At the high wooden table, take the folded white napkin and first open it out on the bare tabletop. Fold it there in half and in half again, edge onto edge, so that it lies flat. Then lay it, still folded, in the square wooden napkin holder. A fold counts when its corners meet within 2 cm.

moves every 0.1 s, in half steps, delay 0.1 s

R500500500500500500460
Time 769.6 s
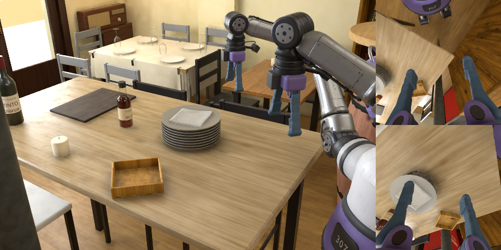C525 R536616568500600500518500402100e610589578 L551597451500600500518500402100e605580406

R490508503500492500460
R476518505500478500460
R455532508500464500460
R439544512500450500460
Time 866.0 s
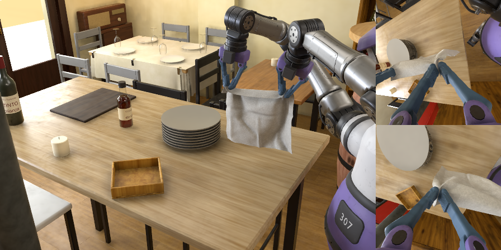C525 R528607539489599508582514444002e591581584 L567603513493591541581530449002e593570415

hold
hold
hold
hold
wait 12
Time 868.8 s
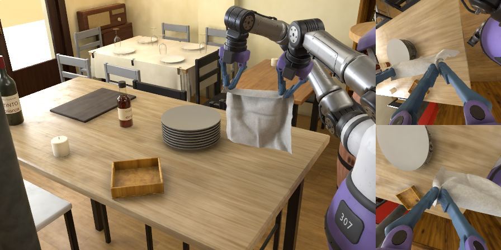C525 R528607539489599508582514444002e591581584 L567603513493591541581530449002e593570415

hold
hold
hold
hold
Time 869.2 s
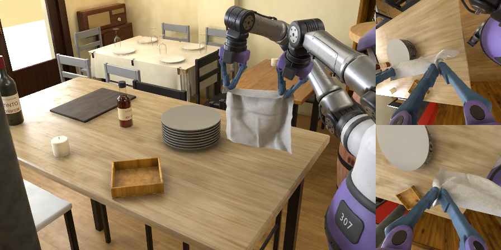C525 R528607539489599508582514444002e591581584 L567603513493591541581530449002e593570415

hold
hold
hold
R500520500499500498500 L499520498
R498544496498500496500 L497544495
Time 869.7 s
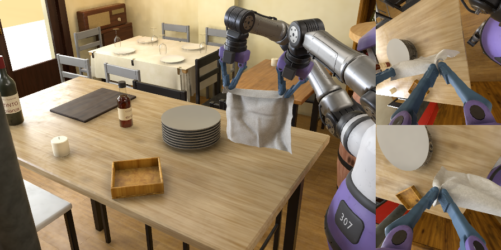C525 R528607539489599508582514444002e591581584 L567603513493591541581530449002e593570415

R491566491496500495500 L489566487495498498500
R486580480496500495500 L483580475490498498500
R478580468497500493500 L475582463488500497500
R472570456495500494500 L467576451483500497500
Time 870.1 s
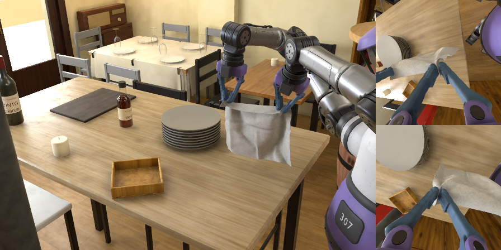C525 R527620537492600505582510444002e589585586 L565617510493592538582527449002e589572412

R468566449495500494500 L463570442480500496500e482516486
R467564450496500495500 L463566442482500495500e484516486
R463562447496500497500 L463566442483500497500
R464560444496500497500 L460566441483500497500
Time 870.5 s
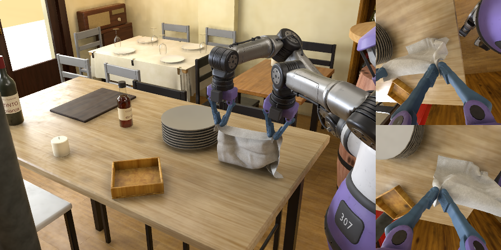C525 R520636526497600503582503444002e579585580 L557633498496597526582518446002e584576408

R463560442495500498500 L460564440483500497500
R461558443494500501500 L460562440486500498500
R461558443492500506500 L462562441486500498500
R460556441490500512500 L462562441488500497500e483520484
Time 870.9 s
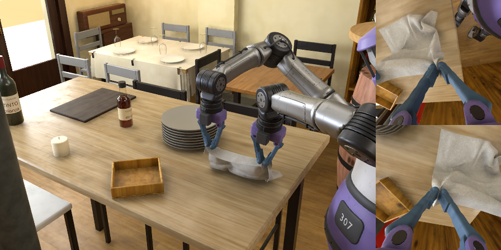C525 R511649514500600500582500443002e568586570 L548648485498599514582510444002e579582404

R460556440489500514500 L461562439488500499500
R460556440489500514500 L461562439488500499500
R461556443491500513500 L460562441490500498500
R466554448493500512500 L461560448490500498500
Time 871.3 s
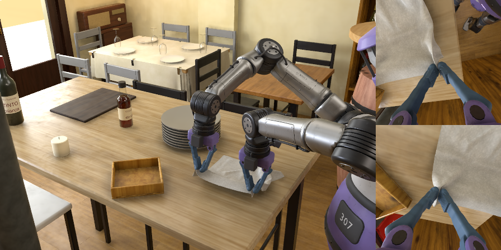C525 R502662501491599493582503443002e560589562 L539662472499600505582503443002e575587400

R482548468496500506500 L475554472
R498540492500500500500e484522494 L488544499
R505522502501500497500 L497524508498500501500
hold
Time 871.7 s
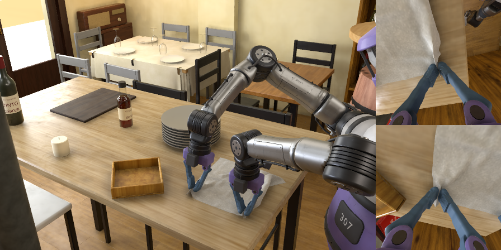C525 R498673493487599490582505443002e554594557 L533674465500600500582500443002e571593399

hold
hold
hold
hold
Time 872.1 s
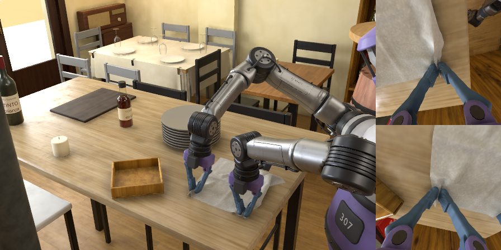C525 R499674494488599491582505443002e554594557 L533674465500600500582500443002e571594400

hold
hold
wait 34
R498500501500500500520 L500500500500500500520
hold
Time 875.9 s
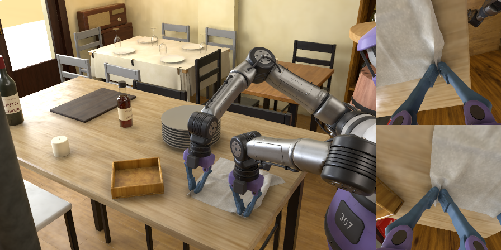C525 R499674494488599491582505443002e554594557 L533674465500600500582500443002e571594400

hold
L500502500
hold
hold
